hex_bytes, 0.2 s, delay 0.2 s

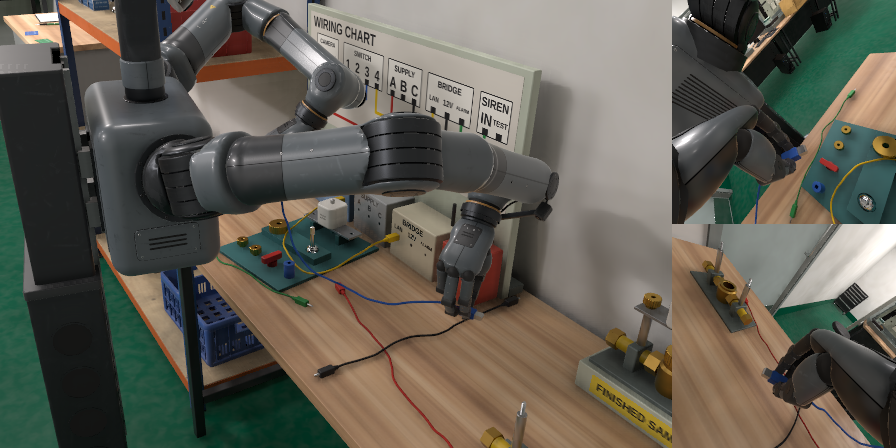R 218 615 935, 0 100 0, -58 0 -82, 10, tips 16 33 123, 25 59 125, 6 60 124, -13 40 62. L -103 536 1251, 0 100 0, 98 0 20, 10, tips 17 -32 123, 24 -58 125, 6 -59 124, -14 -43 56. Base. Camera 747, 1 45 89, 100 -2 0

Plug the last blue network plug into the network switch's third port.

6BB8666A4800800800FFF8008008008008008008008008007FF80D7E893476380680B807933FFF80C7BB7E080081F7EA8008177FD800800800800800800
